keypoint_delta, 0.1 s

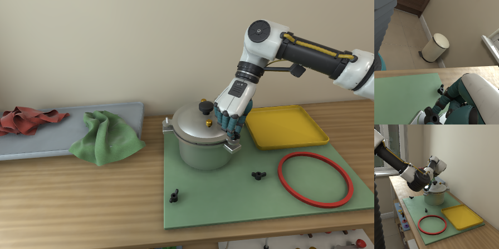R 109 382 439, 0 100 0, -66 0 -75, 4, tips 15 33 124, 16 60 124, 7 44 71, -10 40 63, -21 39 57. Base. Camera 1321, -3 62 78, 100 5 0

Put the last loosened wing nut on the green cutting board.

R500499500498501497504501504t501512496i502488496m500500497r500500497l501501498 B500500500
